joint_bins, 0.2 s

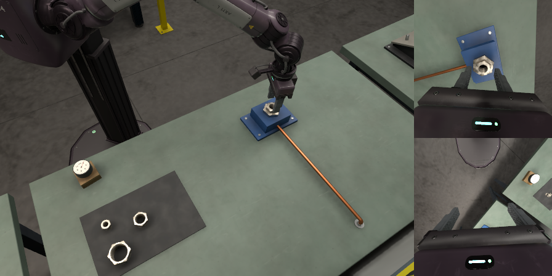R joints 147 8 -103 94 -84 56 172, 375 24 1197, 0 0 -100, 0 100 0, 110. L joints 11 125 -114 70 15 53 -153, -45 779 949, 0 0 -100, -88 -48 0, 51. Torso joints 700. Base. Camera 598 789 1642, -52 -20 -83, -35 94 0

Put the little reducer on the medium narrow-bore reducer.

128 128 128 128 128 128 128 255 142 133 136 131 93 129 104 117 128 128 128 128
